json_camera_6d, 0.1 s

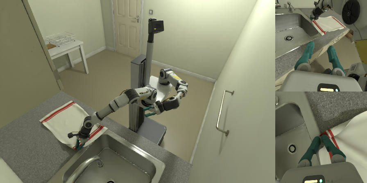R -391 369 918, -42 89 16, -76 -44 48, 2. L 58 142 949, -94 33 10, -16 -68 72, 36. Camera 1837, 3 -76 -65
{"right": {"position": [-0.391, 0.369, 0.918], "rotation": [-0.498, -0.078, -0.864, -0.760, -0.442, 0.477], "gripper": 0.002}, "left": {"position": [0.058, 0.142, 0.949], "rotation": [-0.306, -0.661, -0.685, -0.156, -0.675, 0.721], "gripper": 0.036}}

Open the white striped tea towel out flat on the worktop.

{"right": {"position": [-0.390, 0.377, 0.916], "rotation": [-0.489, -0.085, -0.868, -0.766, -0.435, 0.474], "gripper": 0.005}, "left": {"position": [0.058, 0.141, 0.949], "rotation": [-0.306, -0.661, -0.685, -0.155, -0.675, 0.721], "gripper": 0.036}}
